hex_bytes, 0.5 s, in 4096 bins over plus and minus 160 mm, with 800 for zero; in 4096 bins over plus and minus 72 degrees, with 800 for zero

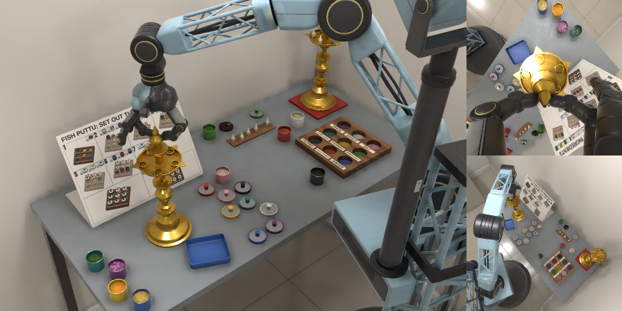R -197 934 1233, 0 100 -3, -97 1 23, 16, tips 0 -22 156, 30 94 177, 0 17 157, -30 97 175. Base. Camera 1284, 0 63 78, 100 0 0

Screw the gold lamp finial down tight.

7DF7FC7F67FD802807FE78007D682480080080080083B8308007EC80D800800800
